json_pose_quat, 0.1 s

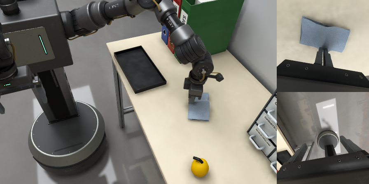R 506 14 250, 0 0 -100, 0 -100 0, 110. L 520 612 39, -1 0 -100, 86 -50 -1, 5. Camera 1011 196 769, -62 22 -75, 34 94 0
{"right": {"position": [0.506, 0.014, 0.250], "rotation": [0.001, 1.000, 0.000, 0.000], "gripper": 0.110}, "left": {"position": [0.520, 0.612, 0.039], "rotation": [0.001, -0.867, -0.498, 0.003], "gripper": 0.005}}

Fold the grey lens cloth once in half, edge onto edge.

{"left": {"position": [0.520, 0.612, 0.022], "rotation": [0.002, -0.867, -0.498, 0.002], "gripper": 0.008}}
